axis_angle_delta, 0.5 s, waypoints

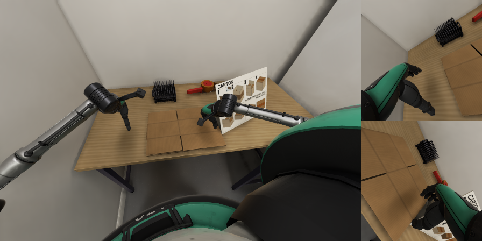R 396 -330 945, -6 -28 -96, 99 9 -8, 69, tips 15 6 124, 21 90 126, 4 91 125, -12 89 122, -27 92 108. L 507 46 1019, 0 0 -100, -100 0 0, 96, tips 15 12 123, 21 -106 124, 4 -106 125, -13 -107 122, -28 -104 102. Base. Camera 82 -31 1426, 60 -26 -76, -39 -92 1

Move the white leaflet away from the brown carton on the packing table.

right position: 2.0 -1.2 1.0; rotation: -0.93 0.20 0.31 21.6; gripper: 3.4; thumb: 0.1 2.9 -0.4; index: 0.0 -1.6 -0.1; middle: 0.0 -1.1 -0.1; ring: 0.0 -0.4 0.0; little: 0.0 -0.5 0.1
left position: 0.0 0.0 0.0
